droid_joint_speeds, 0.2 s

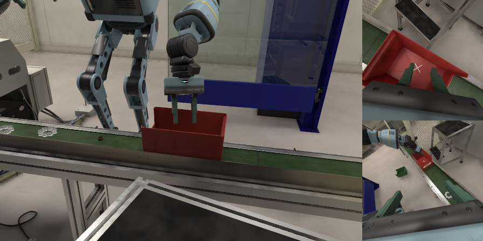R joints 63 40 -29 130 -106 72 -6, 450 -87 826, 23 77 -60, 92 -37 -12, 110. L joints 95 46 -94 60 -120 38 51, 646 452 536, 42 13 -90, 31 -95 0, 42. Torso joints 282. Camera 1401 581 912, -88 -16 -44, -19 98 2

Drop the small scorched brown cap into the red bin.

[0.00, 0.00, -0.01, 0.00, -0.01, 0.00, 0.00, 0.00, 0.24, 0.25, -0.13, 0.92, -0.46, 0.35, 0.57, 0.62, 0.000]
